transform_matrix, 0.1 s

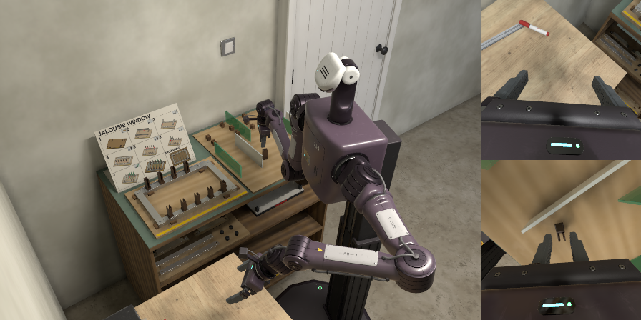R 126 -590 114, 2 -8 -100, -13 -99 8, 30. L 473 274 265, 56 -32 -77, -50 -87 0, 110. Base. Camera 649 1083 1425, -18 -75 -63, -97 25 -2
right matrix: 0.991 -0.130 0.024 0.126 -0.128 -0.989 -0.079 -0.590 0.034 0.076 -0.997 0.114; gripper: 0.030
left matrix: 0.664 -0.500 0.556 0.473 -0.382 -0.866 -0.323 0.274 0.643 0.002 -0.766 0.265; gripper: 0.110
base: 0.000 0.000 0.000

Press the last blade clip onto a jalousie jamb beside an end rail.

right matrix: 0.999 -0.044 -0.001 0.113 -0.044 -0.999 -0.012 -0.591 0.000 0.012 -1.000 0.103
left matrix: 0.663 -0.500 0.557 0.473 -0.382 -0.866 -0.323 0.273 0.644 0.002 -0.765 0.266
